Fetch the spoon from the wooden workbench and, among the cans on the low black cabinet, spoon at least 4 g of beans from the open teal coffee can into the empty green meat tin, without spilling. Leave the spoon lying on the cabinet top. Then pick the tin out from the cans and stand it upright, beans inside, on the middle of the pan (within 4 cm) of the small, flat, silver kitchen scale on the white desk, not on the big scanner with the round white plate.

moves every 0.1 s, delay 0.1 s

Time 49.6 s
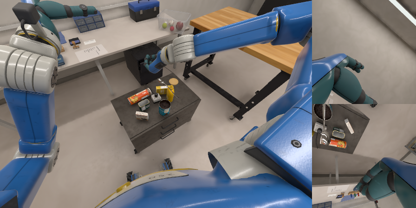C556 R492582375459518590448577461000t514547621i521549624m504545622e596521322 L448520347552499585580535451096t515512623i521394624m504394625e405598269 E482556

R500522498t504519490i498482491m501495497e499523501 L500522499e500523498
R499518498i498480490e499520500 L500518498e500520501
R499518499t505520490e499520501 L500519498e500520501
R500521499e499523501 L500521498e500522500
R500522499e500523501 L500522499e500523499
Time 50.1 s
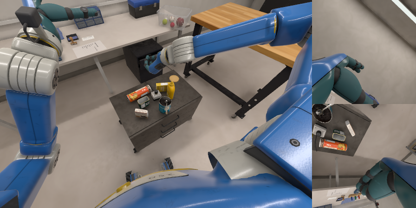C556 R492583376459518590448577462000t514548621i522549625m504545622e595523322 L448521347552499585580535451096t515512623i521394624m504394625e405600268 E482556

R500520498e499522500 L499520499e500521500
R500518498e499521500 L499518499e500520501
R500518498e499520500 L500518498e500520501
R499518499e499520501 L500518498e500520501
R499521499e499522501 L500521498e500522499
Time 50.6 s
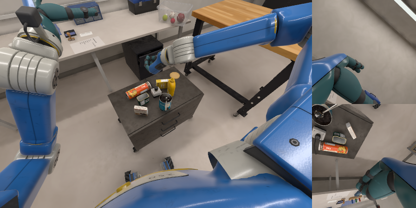C556 R492583375459518590448577462000t514548621i522549625m504545622e596522322 L448521347552499585580535451096t515512623i521394624m504394625e405599269 E482556

R500521499e499522501 L499521499e500522500
R500521499e499523501 L499521499e500522500
R500519499e499522500 L500519499e500521501
R500521499e499522501 L500520498e500522500
R500520499e499522501 L500521498e500522499
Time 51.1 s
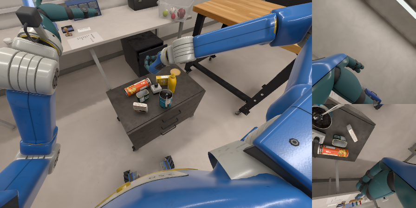C556 R492583375459518590448577462000t514548621i522549625m504545622e596522322 L448521347552499585580535451096t515512623i521394624m504394625e405599269 E482556

R499520498e499522501 L499520498e500522500
R499519498e499521500 L500519499e499521501
R500520499e499522501 L500521499e500522500
R500520499e500522500 L500521499e500522500
R500520499e499522500 L499520498e500522500
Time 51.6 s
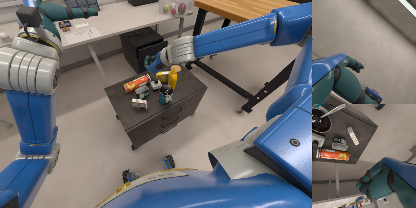C556 R492583375459518590448577462000t514548621i522549625m504545622e596523322 L448521347552499585580535451096t515512623i521394624m504394625e405600269 E482556

R500521499e499522501 L499520498e500522500
R500520499e499522501 L500520499e500522500
R500520499e499522501 L500520499e500522500
R499519499e499521500 L500519499e499520501
R500517499e499520500 L499517498e499519503
